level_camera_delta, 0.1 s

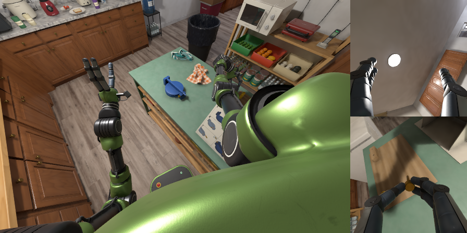R 452 655 612, 35 73 -58, -93 21 -30, 10, tips 0 -14 144, 12 13 147, -12 13 146. L -272 283 382, -6 -76 64, -8 65 76, 126, tips 0 75 145, 12 -74 147, -12 -74 147. Base. Camera 818, 0 87 49, 100 0 0

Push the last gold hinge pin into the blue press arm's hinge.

R425510505496484492490t500518492i500481491m500486494 L500500500500500500500i500500500m500500500
